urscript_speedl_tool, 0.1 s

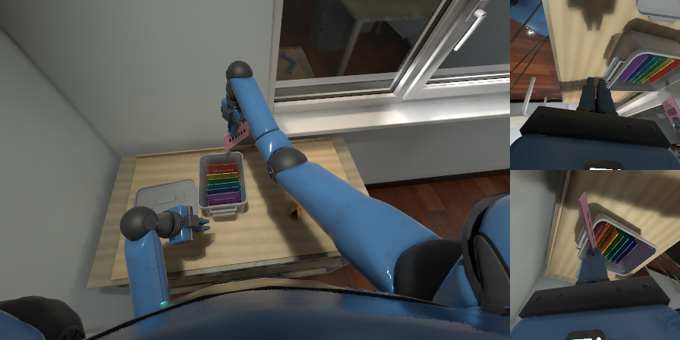R -84 594 553, -17 98 -11, 70 4 -71, 1. L -160 654 215, 43 86 26, -20 -19 96, 9. Base. Camera 854, 0 84 54, 100 0 0

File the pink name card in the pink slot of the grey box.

speedl(in_tool([-0.207, 0.067, 0.036, 0.36, -0.06, 0.81]), a=5) # right
rq_move(255) # right
speedl(in_tool([0.000, 0.000, 0.000, 0.00, 0.00, 0.00]), a=5) # left
rq_move(230) # left
set_base([0.000, 0.000, 0.00])
